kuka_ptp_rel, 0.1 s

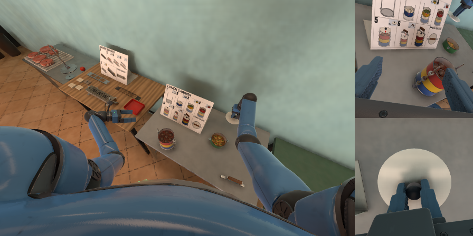R joints 14 39 54 0 -86 -2, 662 -357 1001, 11 -2 -99, -21 -98 0, 23. L joints 46 19 78 66 -108 110, 508 378 1087, 44 -79 -43, -75 -58 31, 94. Torso joints 845. Base. Camera 100 9 1757, 54 7 -84, 14 -99 0

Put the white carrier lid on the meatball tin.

R: PTP_REL {A1 -0.48, A2 -1.96, A3 3.66, A4 0.05, A5 -1.70, A6 -0.69}
R: GRIP(0.0)
